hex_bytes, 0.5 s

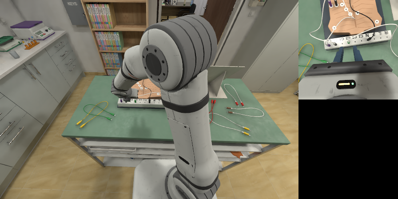R -110 537 507, 10 85 52, 99 -5 -11, 30. Base. Head 0 48. Camera 690, 0 74 67, 100 0 0

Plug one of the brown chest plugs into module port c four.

837C0889157E686B2CB91800800800800800
